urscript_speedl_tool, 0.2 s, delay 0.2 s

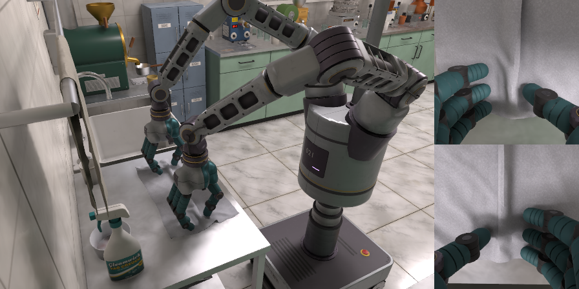R -240 806 1169, -1 100 -1, -89 -1 -46, 53, tips 0 -42 231, 37 39 234, 0 39 234, -37 37 234. L -78 806 840, -2 100 -1, 89 2 45, 53, tips 0 41 231, 37 -41 234, 0 -40 235, -37 -39 235. Camera 1695, 0 52 86, 100 0 0

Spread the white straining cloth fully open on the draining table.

speedl(in_tool([-0.001, 0.000, -0.017, 0.00, 0.00, 0.00]), a=5) # right
rq_move(187) # right
set_thumb([0.000, 0.000, 0.000]) # right
set_index([0.000, 0.000, 0.000]) # right
set_middle([0.000, 0.000, 0.000]) # right
set_ring([0.000, 0.000, 0.000]) # right
speedl(in_tool([-0.002, 0.001, -0.016, 0.00, 0.00, 0.00]), a=5) # left
rq_move(186) # left
set_thumb([0.000, 0.000, 0.000]) # left
set_index([0.000, 0.006, 0.005]) # left
set_middle([0.000, 0.000, 0.000]) # left
set_ring([0.000, 0.000, 0.000]) # left
